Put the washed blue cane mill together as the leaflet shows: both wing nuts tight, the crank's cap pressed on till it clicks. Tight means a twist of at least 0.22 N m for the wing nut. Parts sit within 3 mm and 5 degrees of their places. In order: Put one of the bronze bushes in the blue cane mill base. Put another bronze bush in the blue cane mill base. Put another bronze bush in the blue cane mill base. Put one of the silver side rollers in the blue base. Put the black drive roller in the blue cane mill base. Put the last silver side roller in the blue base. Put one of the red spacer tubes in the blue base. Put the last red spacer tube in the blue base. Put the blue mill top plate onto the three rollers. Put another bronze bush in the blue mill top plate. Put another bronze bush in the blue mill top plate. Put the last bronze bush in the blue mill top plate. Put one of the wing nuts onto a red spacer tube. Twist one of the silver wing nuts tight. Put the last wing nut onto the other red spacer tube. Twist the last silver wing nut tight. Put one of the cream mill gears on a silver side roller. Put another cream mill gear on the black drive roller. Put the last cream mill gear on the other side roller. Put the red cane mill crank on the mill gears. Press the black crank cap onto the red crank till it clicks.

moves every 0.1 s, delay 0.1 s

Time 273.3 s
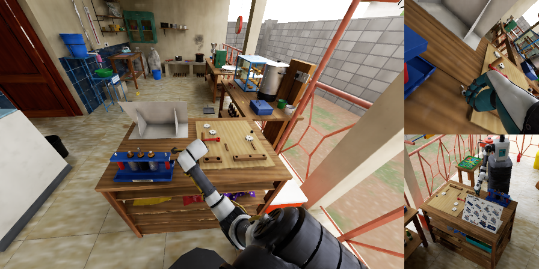C538 R493647378500600500496500600000t516541624i524553625m507553625r490543556l478542551e533629290 E460536

hold
hold
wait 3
R501497498t498508497i499497499m499495497
hold
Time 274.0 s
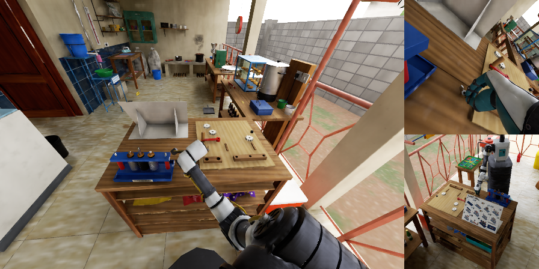C538 R493647378500600500496500600000t516541624i524553625m507553625r490543556l478542551e533629290 E460536

hold
hold
R500500498504500501500
R500501496507500502500
